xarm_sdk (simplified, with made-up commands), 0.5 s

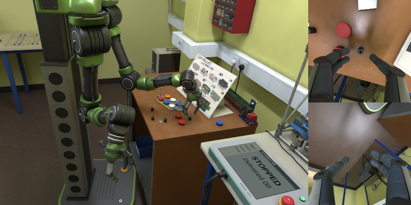R 207 -467 116, 16 0 -99, 55 83 9, 50, tips 0 -34 146, 12 33 146, -12 33 146. L 565 75 54, -7 -4 -100, 90 43 -8, 47, tips 0 33 146, 12 -31 147, -12 -31 147. Base. Camera 294 -1140 826, 4 86 -50, 100 -2 4
right.set_servo_cartesian([206.6, -466.6, 116.2, 174.8, 7.4, 145.7])
right.set_gripper_position(337)
right.move_thumb(0.0, -34.0, 145.7)
right.move_index(11.5, 33.1, 146.4)
right.move_middle(-11.5, 33.1, 146.4)
left.set_servo_cartesian([565.3, 74.9, 53.9, -175.2, 0.3, 115.7])
left.set_gripper_position(317)
left.move_thumb(0.0, 32.9, 146.0)
left.move_index(11.5, -31.1, 146.8)
left.move_middle(-11.5, -31.3, 146.7)
base.move(0.0, 0.0, 0.0)

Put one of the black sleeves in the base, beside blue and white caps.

right.set_servo_cartesian([206.5, -466.6, 116.2, 174.8, 7.4, 145.7])
right.move_thumb(0.0, -33.9, 145.9)
right.move_index(11.5, 33.4, 146.4)
right.move_middle(-11.5, 33.4, 146.4)
left.set_servo_cartesian([566.0, 76.4, 34.7, -174.9, -0.2, 115.7])
left.set_gripper_position(249)
left.move_thumb(0.0, 26.9, 146.0)
left.move_index(11.5, -26.1, 146.8)
left.move_middle(-11.5, -26.3, 146.7)
